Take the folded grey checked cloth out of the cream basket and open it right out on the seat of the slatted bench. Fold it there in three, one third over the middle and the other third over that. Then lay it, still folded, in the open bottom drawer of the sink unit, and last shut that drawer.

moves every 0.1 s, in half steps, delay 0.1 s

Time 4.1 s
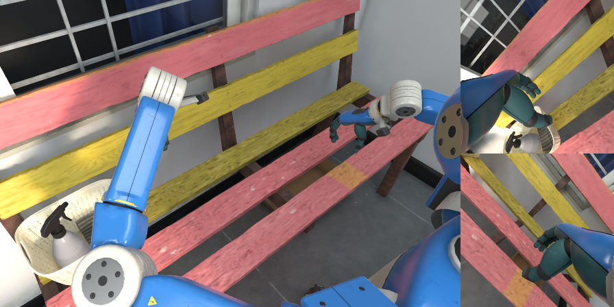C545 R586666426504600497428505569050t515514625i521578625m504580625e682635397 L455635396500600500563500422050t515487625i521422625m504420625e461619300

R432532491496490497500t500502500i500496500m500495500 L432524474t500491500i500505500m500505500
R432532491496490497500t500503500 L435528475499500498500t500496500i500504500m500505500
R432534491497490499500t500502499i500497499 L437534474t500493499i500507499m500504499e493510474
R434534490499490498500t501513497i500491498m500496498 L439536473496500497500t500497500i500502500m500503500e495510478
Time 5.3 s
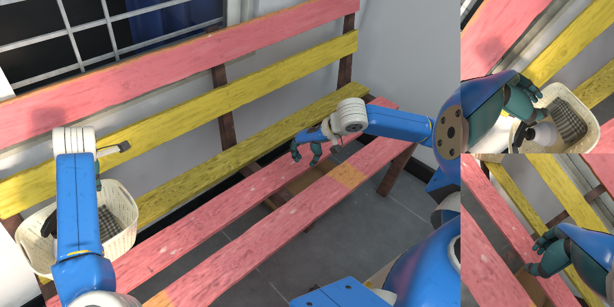C545 R560680422508599494420510559031t515524624i521570625m504570625e657648411 L418658380505600494563493422025t515473624i521434625m504433625e458627287

L487506493
hold
hold
hold
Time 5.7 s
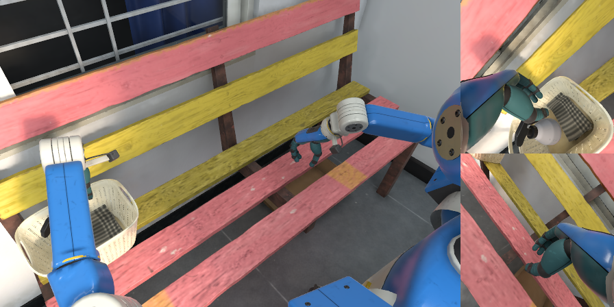C545 R560680422508599494420510559032t515523625i521570625m504570625e657648411 L412663377506600493563491422025t515473624i521434625m504433625e458628287

hold
R502496499 L504494498
R504494498 L504492498
hold
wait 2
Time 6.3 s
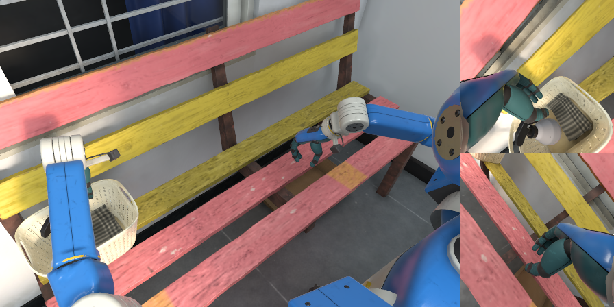C545 R560679422508599494420510559032t515523625i521570625m504570625e657647411 L413662377506600493563491422025t515473624i521434625m504433625e458628287

R500498500 L497538504504502503500
L496576509507506505500
L496602509507508505500
L494596510508506507500
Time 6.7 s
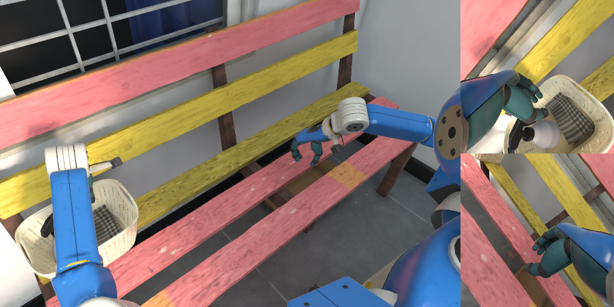C545 R560679422508599494420510559032t515523625i521570625m504570625e657647411 L412667378504600494562493422025t515473624i521434625m504433625e458632286

L495590507507504505500
L497584506506504503500e511538503
L497580504e510532511
L496576502e512530514
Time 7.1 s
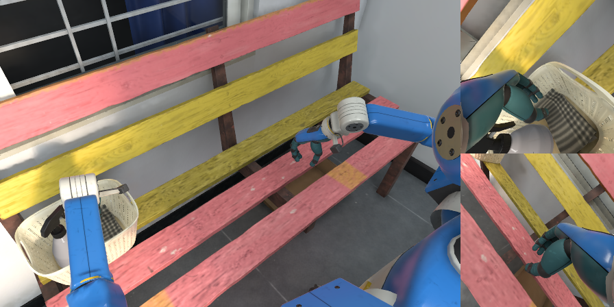C545 R560679422508599494420510559032t515523625i521570625m504570625e657647411 L410689380500600500558499419025t515473624i521434625m504433625e460642286

L496576502
L496568502
L500542500
L502514499
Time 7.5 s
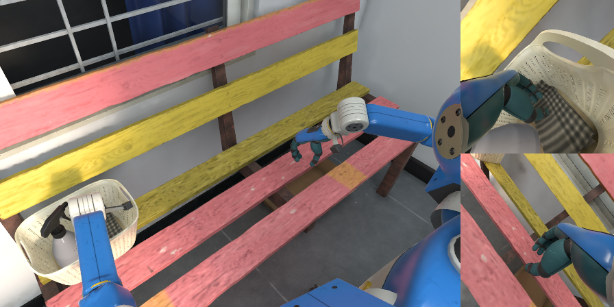C545 R560680422508599494420510559032t515523625i521570625m504570625e657647411 L409706381500600500558500419025t515473624i521434625m504433625e463648289

hold
hold
L499500498
L499504498
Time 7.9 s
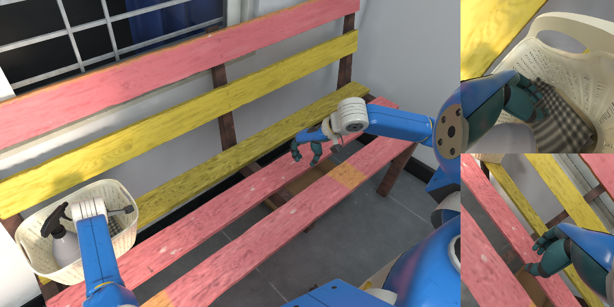C545 R560680422508599494420510559032t515523625i521570625m504570625e657647411 L410708381500600500558500419025t515473624i521434625m504433625e463649289

L502506499
L502508499
L502508499
L502508499
